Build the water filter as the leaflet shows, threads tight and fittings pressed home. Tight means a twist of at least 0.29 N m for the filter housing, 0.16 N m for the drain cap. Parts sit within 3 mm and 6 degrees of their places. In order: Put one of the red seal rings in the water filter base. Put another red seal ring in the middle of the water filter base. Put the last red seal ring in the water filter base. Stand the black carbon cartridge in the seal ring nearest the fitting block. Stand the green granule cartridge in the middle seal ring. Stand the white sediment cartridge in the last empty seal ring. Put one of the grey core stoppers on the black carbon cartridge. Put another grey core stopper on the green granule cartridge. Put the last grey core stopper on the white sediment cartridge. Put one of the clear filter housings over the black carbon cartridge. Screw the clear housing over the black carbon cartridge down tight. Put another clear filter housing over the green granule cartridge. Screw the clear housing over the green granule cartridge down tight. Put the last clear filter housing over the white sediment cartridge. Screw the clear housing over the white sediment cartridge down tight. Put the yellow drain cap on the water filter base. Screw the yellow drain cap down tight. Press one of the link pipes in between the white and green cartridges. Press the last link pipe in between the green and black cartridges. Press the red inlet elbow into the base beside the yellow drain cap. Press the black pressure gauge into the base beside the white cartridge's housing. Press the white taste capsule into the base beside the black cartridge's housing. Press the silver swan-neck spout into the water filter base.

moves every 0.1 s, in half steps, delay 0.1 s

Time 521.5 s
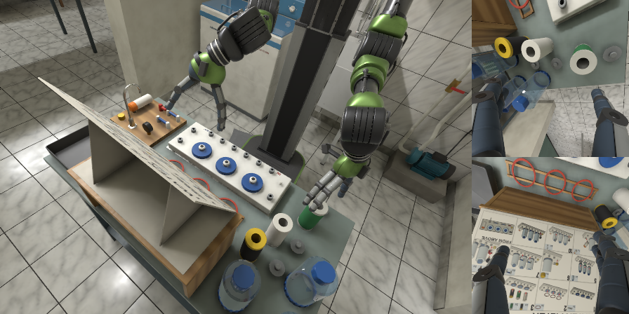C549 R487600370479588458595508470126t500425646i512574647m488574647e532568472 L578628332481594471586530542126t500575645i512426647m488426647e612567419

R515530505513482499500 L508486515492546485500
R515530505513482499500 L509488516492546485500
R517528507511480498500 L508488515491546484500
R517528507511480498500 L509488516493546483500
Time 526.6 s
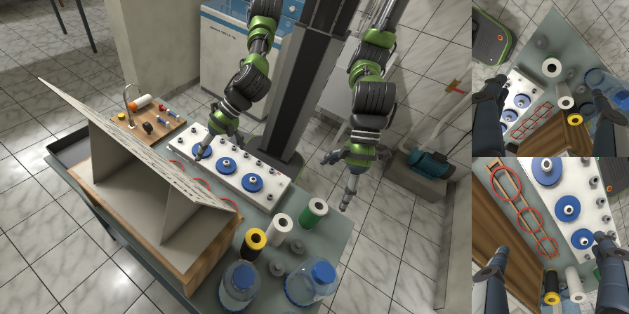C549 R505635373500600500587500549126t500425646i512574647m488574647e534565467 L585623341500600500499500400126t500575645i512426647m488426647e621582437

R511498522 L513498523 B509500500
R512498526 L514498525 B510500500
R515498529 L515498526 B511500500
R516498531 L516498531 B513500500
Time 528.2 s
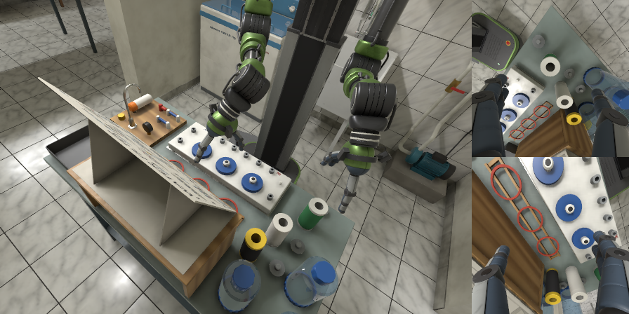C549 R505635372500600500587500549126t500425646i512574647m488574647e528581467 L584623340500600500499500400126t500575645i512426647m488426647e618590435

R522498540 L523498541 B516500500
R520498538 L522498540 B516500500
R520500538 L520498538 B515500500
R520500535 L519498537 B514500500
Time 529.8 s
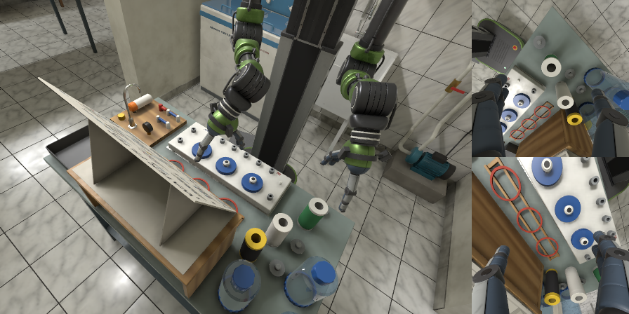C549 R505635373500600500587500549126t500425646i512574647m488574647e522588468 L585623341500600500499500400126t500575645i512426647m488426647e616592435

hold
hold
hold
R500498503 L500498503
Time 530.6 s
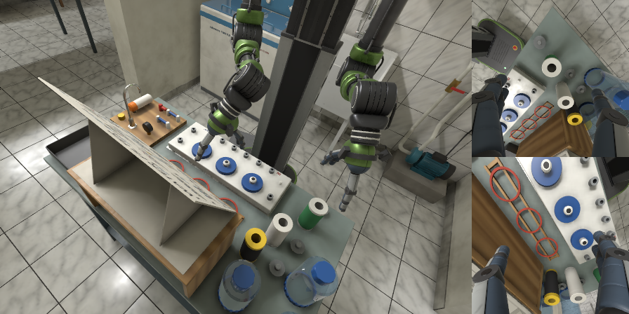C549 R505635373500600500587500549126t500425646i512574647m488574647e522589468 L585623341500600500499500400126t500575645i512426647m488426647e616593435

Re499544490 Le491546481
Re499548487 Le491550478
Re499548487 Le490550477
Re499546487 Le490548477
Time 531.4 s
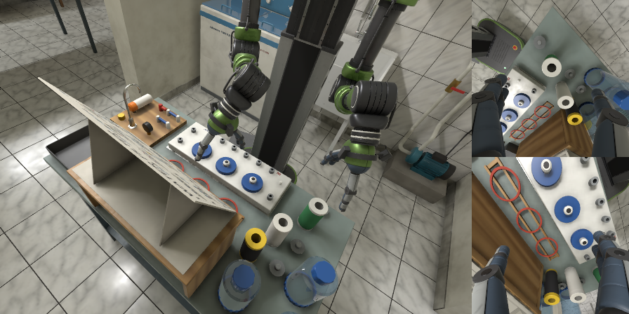C549 R505635373500600500587500549126t500425646i512574647m488574647e522602465 L585622341500600500499500400126t500575645i512426647m488426647e613607430

R500500503
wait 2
R503510492t500502500i500499500m500499500
R507520481500502500500t500506503i500495502m500495502
R514542458500504500500t500503500i500499500m500499500
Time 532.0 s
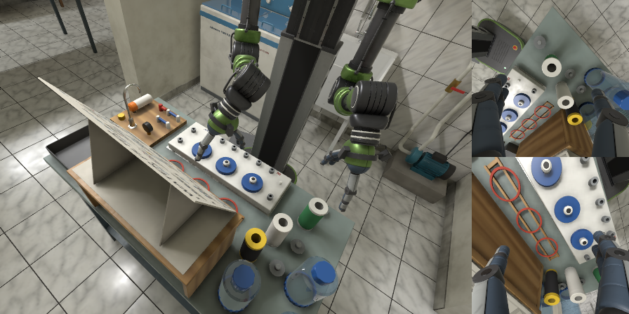C549 R505636373500600500587500549126t500426646i512573647m488573647e522604465 L585622341500600500499500400126t500575645i512426647m488426647e613608429

R521560442500506500500t500507502i500494502m500494502
R528576425500508500500t500499498i500499499m500499499
R529584418500508500500t500505499i500494499m500494499
R530588415497508500500t500501498i500494498m500494498
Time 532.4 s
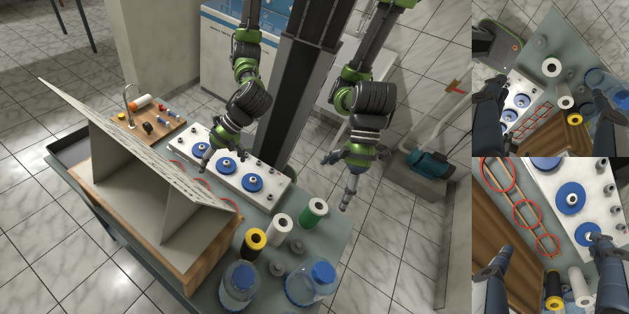C549 R508644365500600501589499546120t500432647i512569648m488569648e523601458 L585623341500600500499500400126t500575645i512426647m488426647e613608429

R529588421497508500500t500503499i500497499m500497499
R524586434497508500500t500504500i500496500m500496500
R516582446i500499500m500499500
R507576465t500506501i500494501m500494501
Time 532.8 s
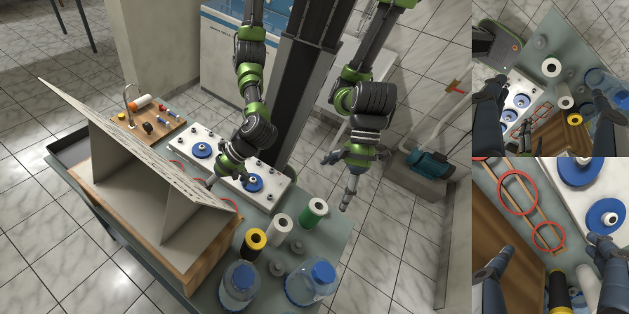C549 R512658352500600501591499542111t500435646i512563647m488563647e525594445 L585623341500600500499500400126t500575645i512426647m488426647e613608429

R500570479t500502500i500498500m500498500e502466451
R498556491t500505501i500496501m500496501
R497542497t500499500i500501500m500501500
Rt500499499
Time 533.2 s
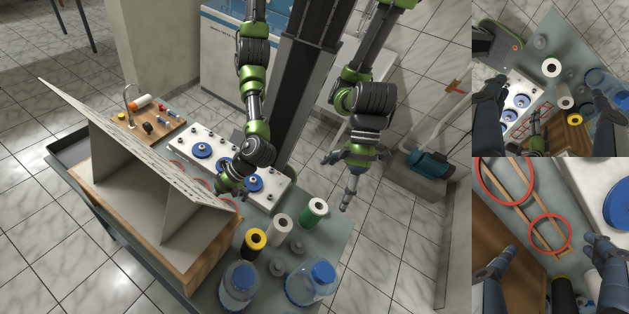C549 R513670347500600501591500541103t500439646i512559647m488559647e525588436 L585623341500600500499500400126t500575645i512426647m488426647e613609429

Ri500502499m500502499
hold
R500500503
L500498503
hold
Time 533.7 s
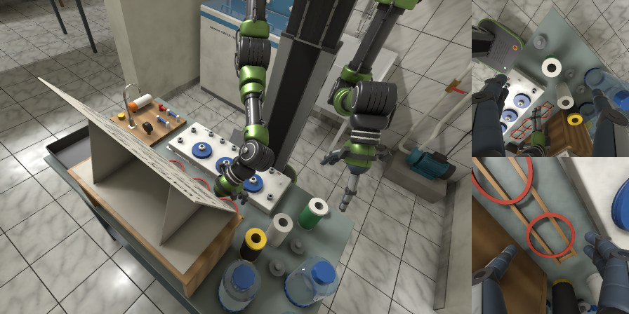C549 R513673346500600500591500541105t500439645i512561647m488561647e525587435 L585623341500600500499500400126t500575645i512426647m488426647e613609429

hold
R500502503
R498508504
R498518504
R498526504
R500534503
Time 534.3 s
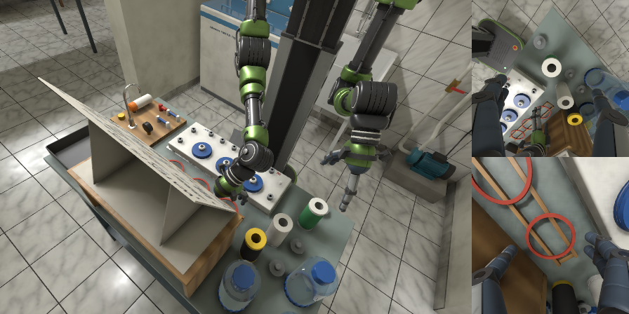C549 R513674346500600500591500541105t500438645i512561646m488561646e526586434 L585623341500600500499500400126t500575645i512426647m488426647e613609429

R500536503
R500530503
R500522503
hold
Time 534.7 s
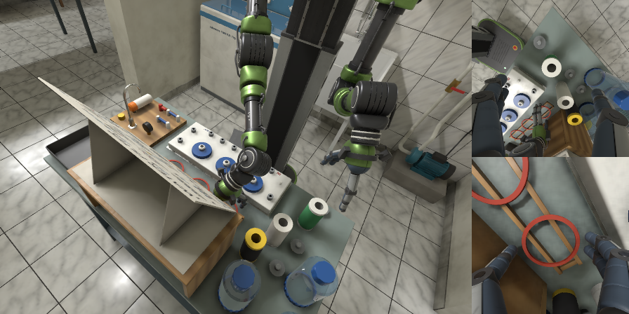C549 R513680346500600500591500541105t500438645i512561646m488561646e526581429 L585623341500600500499500400126t500575645i512426647m488426647e613609429

hold
R500498506
hold
hold
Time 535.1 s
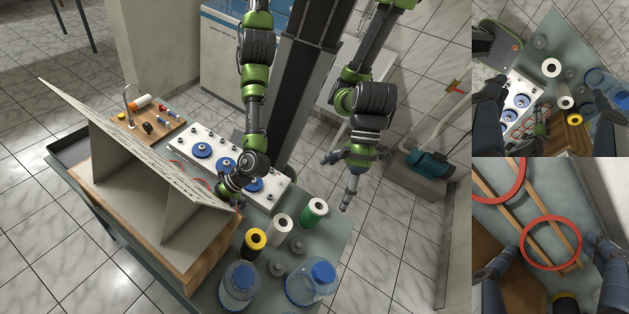C549 R513681346500600500591500541105t500438645i512561646m488561646e526577425 L585623341500600500499500400126t500575645i512426647m488426647e613609429

hold
hold
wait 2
Rt500509500i500491500m500491500
Rt500513500i500488500m500488500
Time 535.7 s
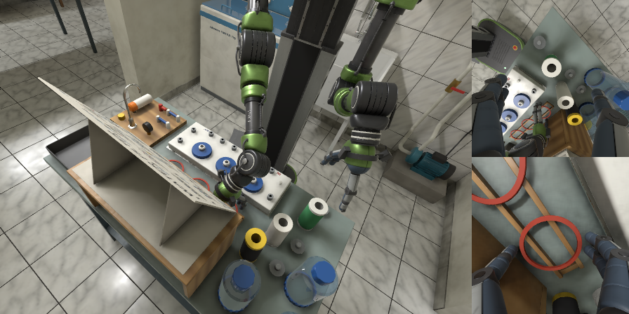C549 R513681346500600500591500541105t500439645i512561646m488561646e526578426 L585623341500600500499500400126t500575645i512426647m488426647e613609429

Rt500513500i500488500m500488500
Rt500502500i500498500m500498500
Rt500504501i500497501m500497501
Rt500509501i500494501m500494501
hold
Rt500510500i500492500m500492500
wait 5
R500488503
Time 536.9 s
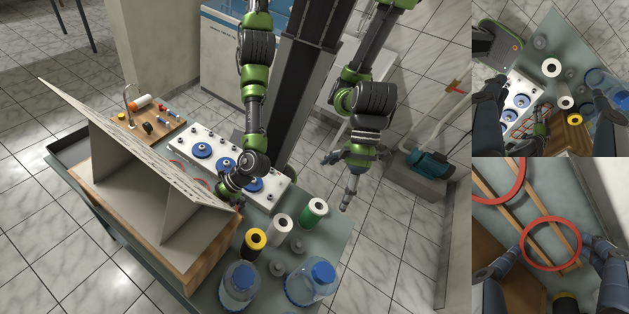C549 R513681346500600500591500541088t500448645i512553646m488553646e526578426 L585623341500600500499500400126t500575645i512426647m488426647e613609429

R498476504
R500454506
R501434510
R503420513
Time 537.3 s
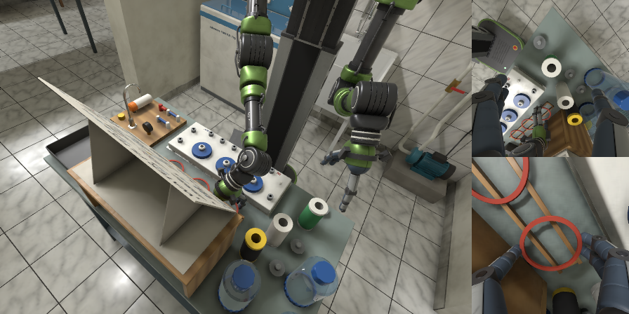C549 R513677346500600500591500541088t500448645i512553646m488553646e526582430 L585623341500600500499500400126t500575645i512426647m488426647e613609429

R510418518
R522426528
R536438541
R556458557
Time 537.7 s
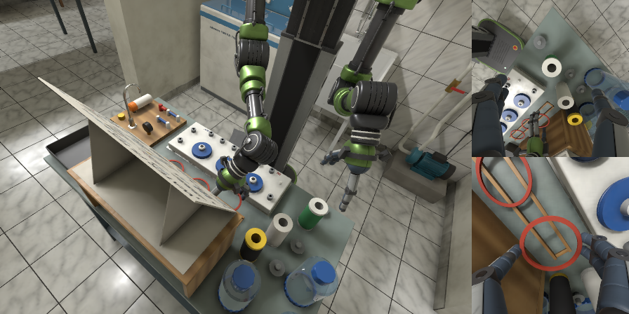C549 R515665349500600500591500541088t500448645i512553646m488553646e526591440 L585623341500600500499500400126t500575645i512426647m488426647e613609429

R569476572
R582488585
R588496588
R581504580
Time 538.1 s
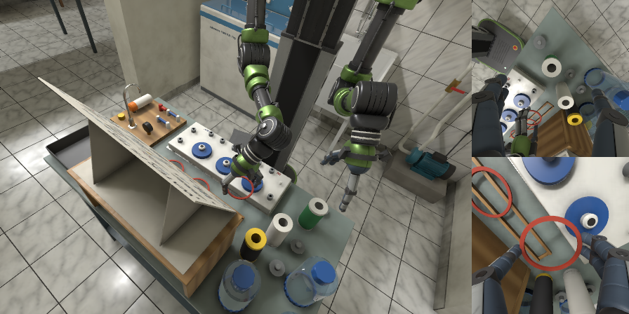C549 R526661359500600499591500541088t500448645i512553646m488553646e529598451 L585623341500600500499500400126t500575645i512426647m488426647e613609429

R568514568
R545528548
R526538530
R512538516
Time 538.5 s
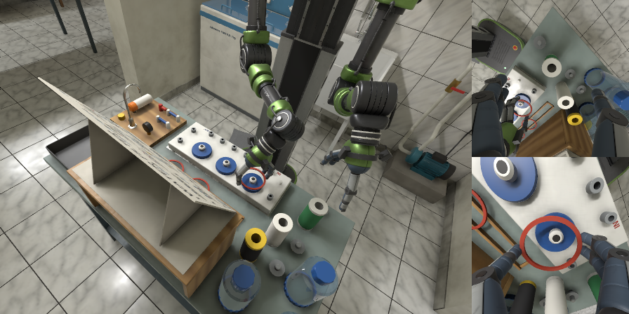C549 R536664369500600500591500541088t500448645i512553646m488553646e531602460 L585623341500600500499500400126t500575645i512426647m488426647e613609429

R504530507
R501518504
hold
hold
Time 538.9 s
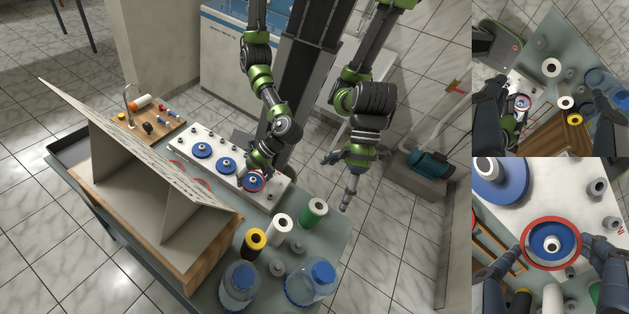C549 R537669371500600500591500541088t500448645i512553646m488553646e532602461 L585623341500600500499500400126t500575645i512426647m488426647e613609429

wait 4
R498498504
hold
hold
hold
R501502504
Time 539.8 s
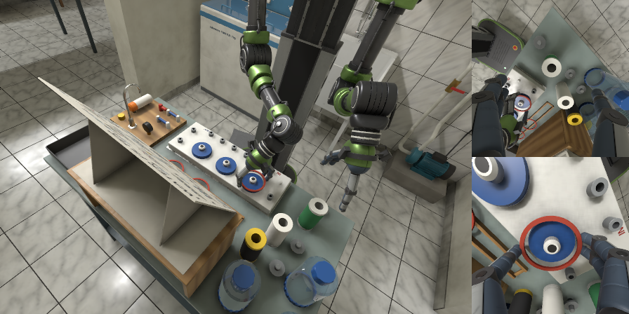C549 R537669371500600500591500541088t500448645i512553646m488553646e532602461 L585623341500600500499500400126t500575645i512426647m488426647e613609429

R500508506
R500514506
R500516506
R501512504
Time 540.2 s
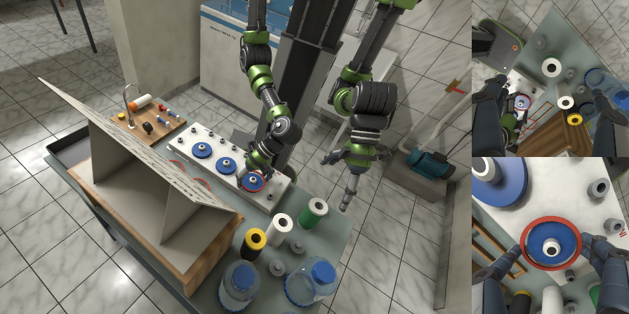C549 R537670371500600500591500541088t500448645i512553646m488553646e532602462 L585623341500600500499500400126t500575645i512426647m488426647e613609429

R500508503
R500504503
hold
hold
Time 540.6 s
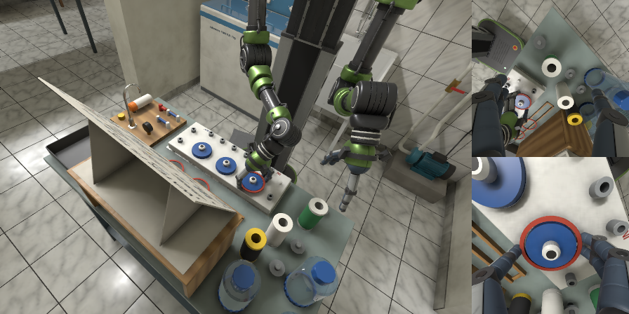C549 R537672371500600500591500541088t500448645i512553646m488553646e532602461 L585623341500600500499500400126t500575645i512426647m488426647e613609429

hold
Rt500505500i500496500m500496500
Rt500499500i500500501m500500501
Rt500499500i500502500m500502500
Rt500497500i500503500m500503500
Rt500496500i500504500m500504500
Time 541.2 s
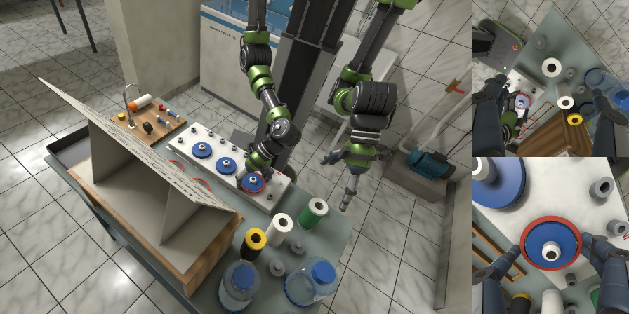C549 R537672371500600500591500541091t500446645i512555647m488554647e532602461 L585623341500600500499500400126t500575645i512426647m488426647e613609429

Rt500492500i500507500m500507500
Rt500494500i500505500m500505500
hold
hold
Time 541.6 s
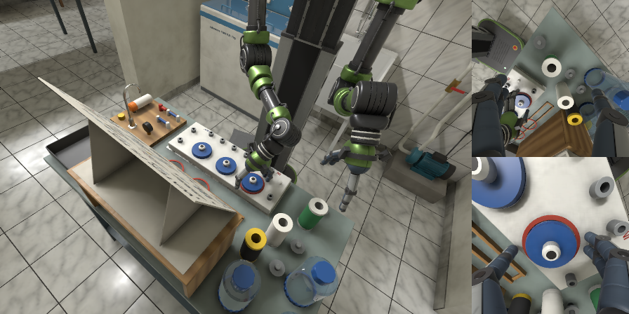C549 R537672371500600500591500541105t500439645i512561647m488561647e532602461 L585623341500600500499500400126t500575645i512426647m488426647e613609429

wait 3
R500490503
R500476503
R498456501
R494440502
R476438500
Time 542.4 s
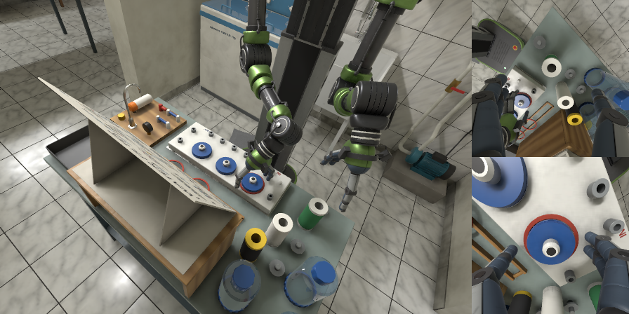C549 R537669371500600500591500541105t500439645i512561647m488561647e532603462 L585623341500600500499500400126t500575645i512426647m488426647e613609429

R452446500
R421466498
R395482496
R379496492
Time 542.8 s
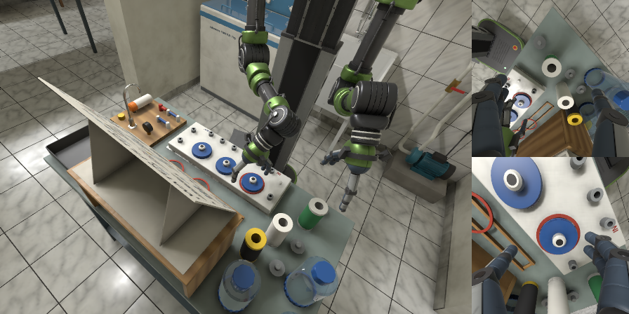C549 R531661371500600500591500541105t500439645i512561647m488561647e530603463 L585623341500600500499500400126t500575645i512426647m488426647e613609429

R370502492
R366504490
R367504491
R373506492
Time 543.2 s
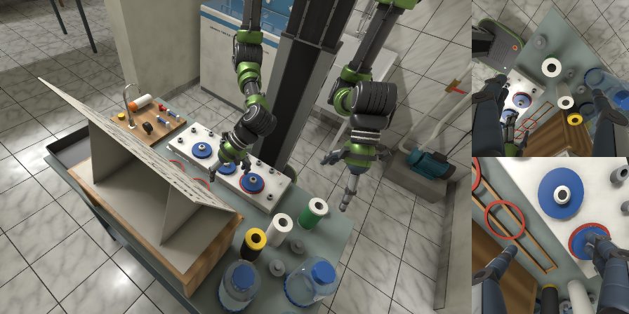C549 R512661369501600500591499541105t500439645i512561647m488561647e524603463 L585623341500600500499500400126t500575645i512426647m488426647e613609429

R381512492
R404524494
R427538495
R455552497
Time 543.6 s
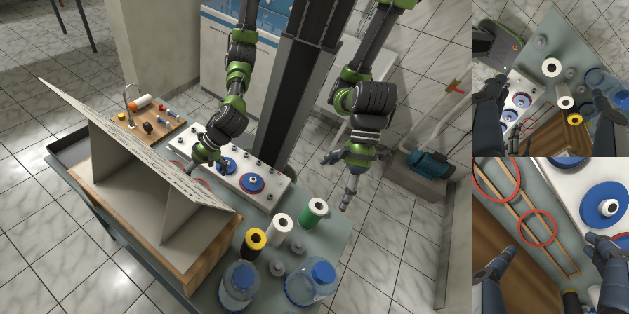C549 R493663368501600500591499541105t500439645i512561647m488561647e519602461 L585623341500600500499500400126t500575645i512426647m488426647e613609429

R476558497
R489552499
R497540500
hold
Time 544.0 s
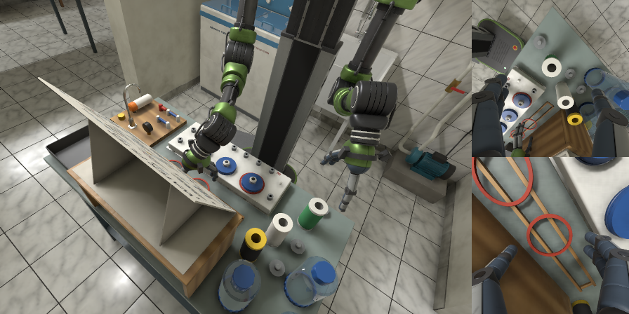C549 R487671367501600500591499541105t500439645i512561647m488561647e517601458 L585623341500600500499500400126t500575645i512426647m488426647e613609429

R501510502
hold
hold
R500500503
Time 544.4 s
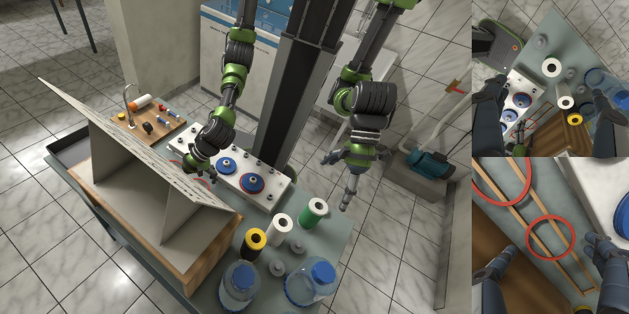C549 R487674367500600500591500541105t500439645i512561647m488561647e516601458 L585623341500600500499500400126t500575645i512426647m488426647e613609429

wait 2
R498502501
R500506500
R500514500
R500522500
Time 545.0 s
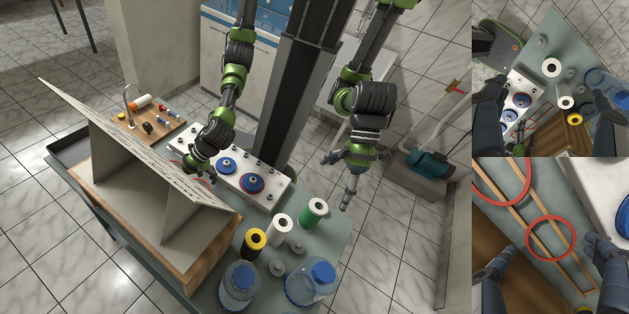C549 R487675366500600500591500541105t500439645i512561647m488561647e516601457 L585623341500600500499500400126t500575645i512426647m488426647e613609429

R501530502
R501532502
R501526502
R501518502
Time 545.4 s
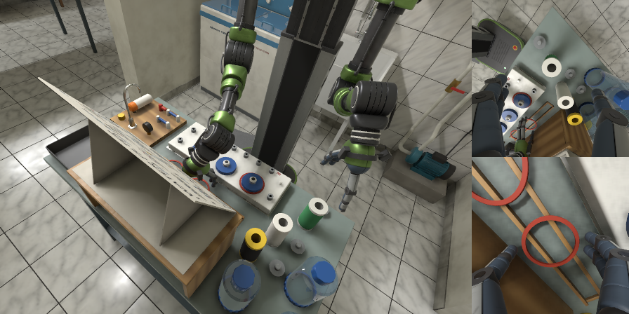C549 R487680366500600500591500541105t500439645i512561647m488561647e516600456 L585623341500600500499500400126t500575645i512426647m488426647e613609429

hold
hold
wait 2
Rt500505500i500496500m500496500
Rt500513500i500488500m500488500
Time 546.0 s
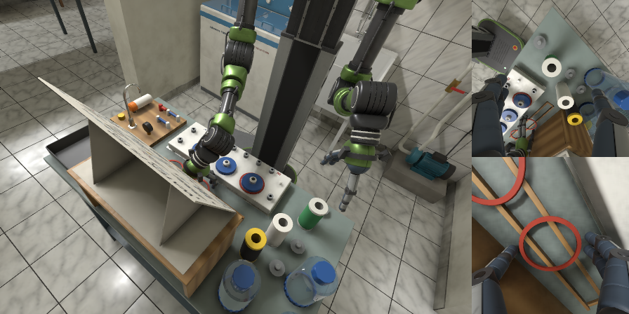C549 R487681366500600500591500541105t500439645i512561647m488561647e516600455 L585623341500600500499500400126t500575645i512426647m488426647e613609429

Ri500488500
Rt500502500i500495500m500495500
Rt500502500i500499500m500499500
Rt500507501i500497501m500497501
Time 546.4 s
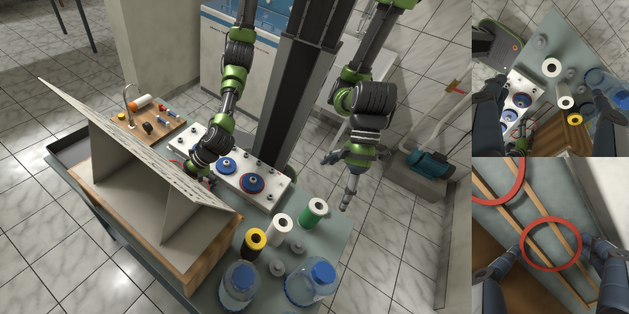C549 R487681366500600500591500541090t500446645i512553647m488553647e516600455 L585623341500600500499500400126t500575645i512426647m488426647e613609429

Rt500510501i500496501m500495501
Ri500495501
Rt500509500i500491500m500491500
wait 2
Ri500493500m500493500
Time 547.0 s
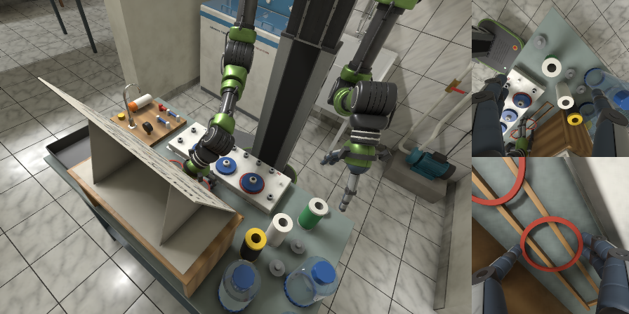C549 R487681366500600500591500541087t500448646i512553647m488553647e516600455 L585623341500600500499500400126t500575645i512426647m488426647e613609429

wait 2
R500492503
R500482503
R501462504
R501444504
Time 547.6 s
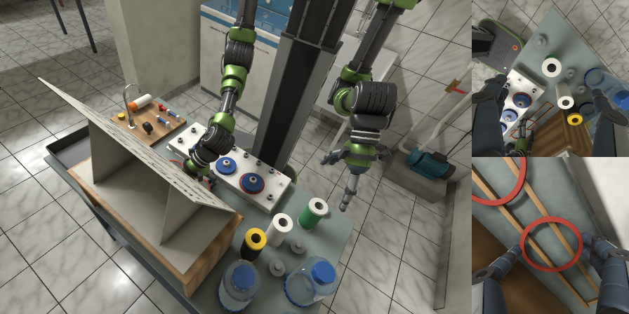C549 R487680366500600500591500541088t500448645i512553646m488553646e516600455 L585623341500600500499500400126t500575645i512426647m488426647e613609429

R502428506
R505422509
R513424515
R525434526
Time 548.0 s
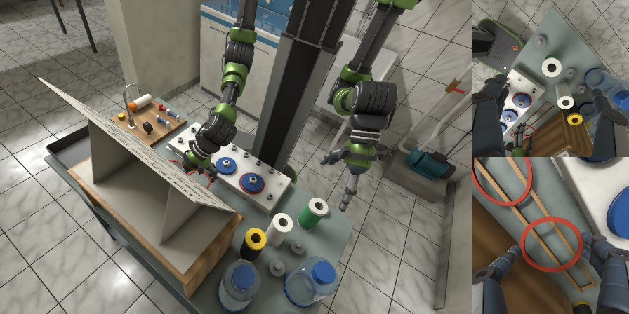C549 R488669367500600500591500541087t500448645i512553646m488553646e517601459 L585623341500600500499500400126t500575645i512426647m488426647e613609429

R540450539
R556464552
R571480566
R580490573
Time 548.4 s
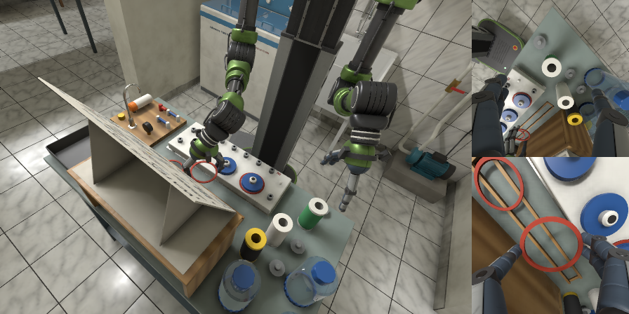C549 R494662373500600500591500541087t500448645i512553646m488553646e519604465 L585623341500600500499500400126t500575645i512426647m488426647e613609429

R583498576
R580504573
R568514563
R552524547
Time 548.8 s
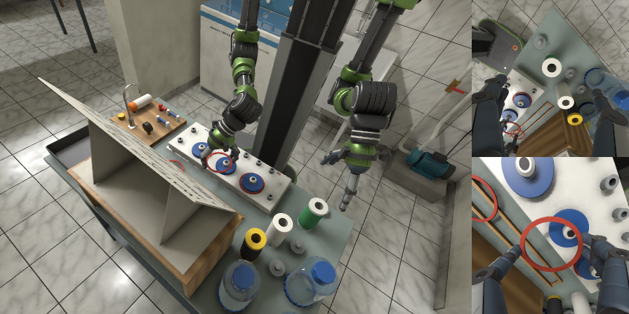C549 R507662384500600500591500541087t500448645i512553646m488553646e523607477 L585623341500600500499500400126t500575645i512426647m488426647e613609429

R532534530
R517540517
R508538509
R504528505
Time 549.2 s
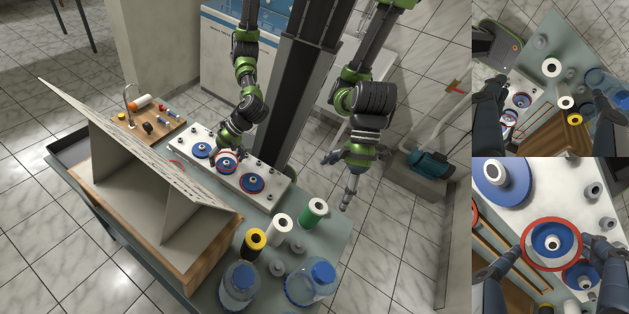C549 R512667389500600500591500541087t500448645i512553646m488553646e524609482 L585623341500600500499500400126t500575645i512426647m488426647e613609429

R501516502
hold
hold
R500500503
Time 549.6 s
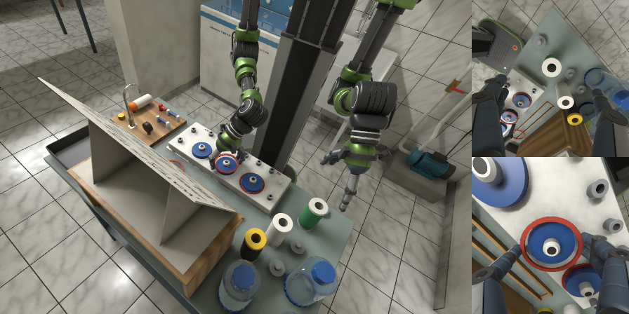C549 R512670389500600500591500541087t500448645i512553646m488553646e524609482 L585623341500600500499500400126t500575645i512426647m488426647e613609429

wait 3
R500500503
R500502503
R500504503
R500508503
R501510502
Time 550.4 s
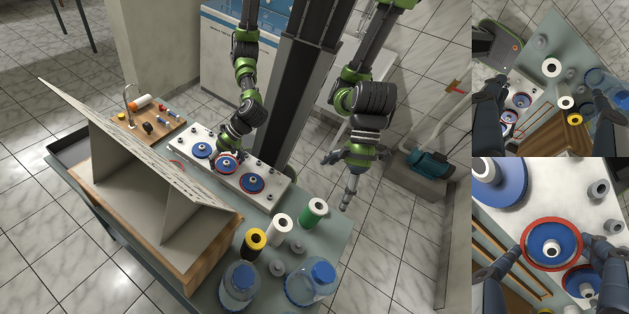C549 R512670389500600500591500541087t500448645i512553646m488553646e524609482 L585623341500600500499500400126t500575645i512426647m488426647e613609429

R501510502
R501508502
hold
hold
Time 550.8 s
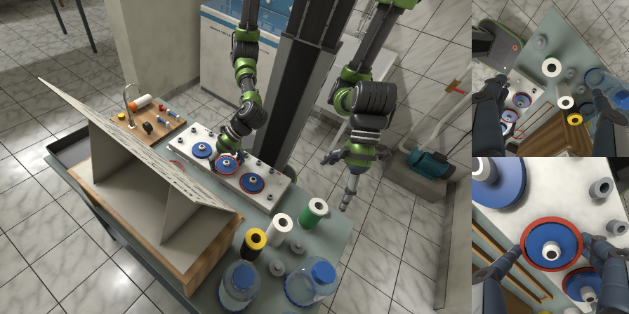C549 R512672389500600500591500541087t500448645i512553646m488553646e524608482 L585623341500600500499500400126t500575645i512426647m488426647e613609429

hold
Rt500507500i500495500m500494500
Rt500502500i500498500m500498500
Rt500499500i500501500m500501500
Rt500498500i500502500m500502500
Rt500497500i500503500m500503500
Rt500496500i500504500m500504500
Rt500493500i500506500m500506500
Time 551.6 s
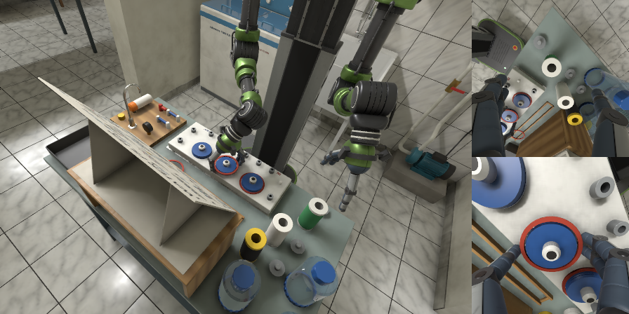C549 R512672389500600500591500541092t500445645i512555646m488555646e524609482 L585623341500600500499500400126t500575645i512426647m488426647e613609429

hold
hold
Rm500501500
hold
hold
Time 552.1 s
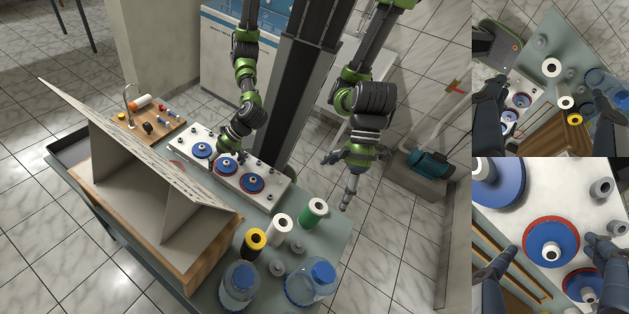C549 R512672389500600500591500541104t500439645i512560646m488560646e524609482 L585623341500600500499500400126t500575645i512426647m488426647e613609429

R500492503
R500480503
R500460503
R497444503
R484438500
